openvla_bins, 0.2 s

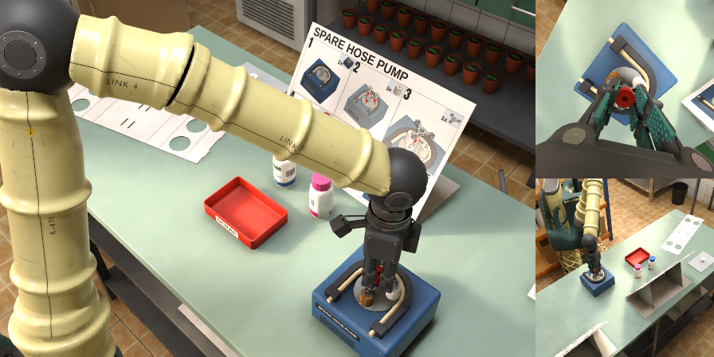R 188 156 930, 6 67 74, 34 -71 62, 26. Camera 956, -5 -67 -74

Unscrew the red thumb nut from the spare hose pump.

128 128 128 128 128 128 90
